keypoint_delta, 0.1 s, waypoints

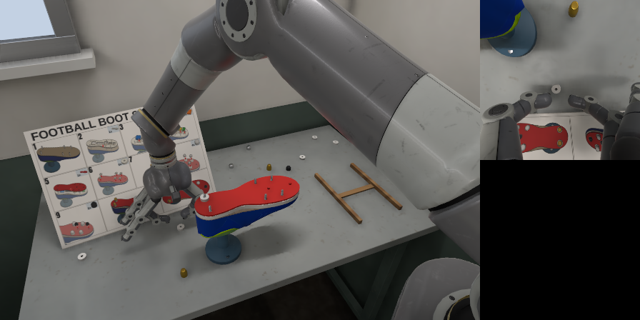R -179 619 593, 3 100 -6, -94 0 -35, 27, tips 0 -26 158, 30 125 157, 0 24 160, -30 124 157. Base. Camera 656, -1 59 81, 100 2 0

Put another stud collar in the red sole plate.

R504518505503500488503499488t500500500i500500500m500500500r500499500 B500500500
